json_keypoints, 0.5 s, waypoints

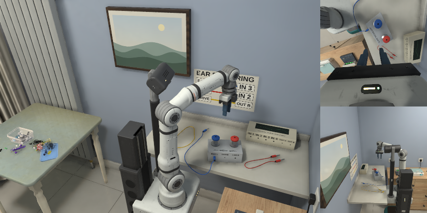R 268 301 356, -1 0 -100, 23 97 0, 34. Base. Camera 467 -901 1144, -37 76 -53, 91 40 -6
{"arm": {"points": [268.8, 300.4, 476.4, 261.7, 274.3, 356.5, 273.8, 326.8, 356.4]}, "base": [0.0, 0.0, 0.000]}

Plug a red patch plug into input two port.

{"arm": {"points": [330.0, 328.2, 438.6, 310.1, 309.5, 318.7, 348.8, 347.0, 318.5]}, "base": [0.3, 0.0, 0.000]}
